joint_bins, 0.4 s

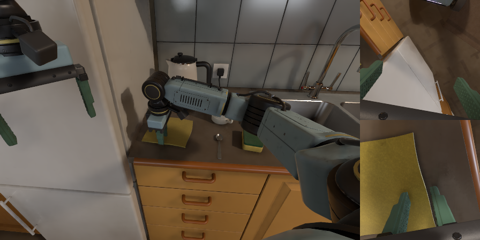R joints 63 47 -60 88 66 -98 -3, 507 -328 28, 5 -7 -100, -60 79 -9, 32. L joints 98 -1 -66 76 92 -115 79, 419 -52 272, 0 0 -100, 0 100 0, 110. Torso joints 280. Camera 88 -57 449, 63 -53 -57, -64 -76 0

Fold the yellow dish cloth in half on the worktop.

124 127 127 125 125 134 127 74 128 128 128 128 128 128 128 255 128
